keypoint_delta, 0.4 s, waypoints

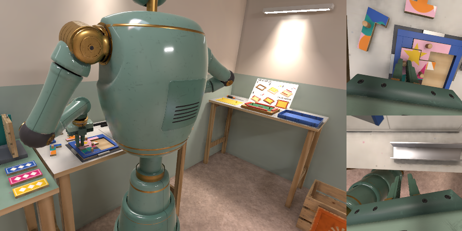R -5 445 1116, -23 97 13, 50 0 87, 20. L -425 480 895, -13 98 15, 75 -1 67, 11. Base. Camera 516, 2 32 95, 100 -8 0

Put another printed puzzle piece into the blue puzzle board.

R501499501 L500502500492500493508500507 B500500500
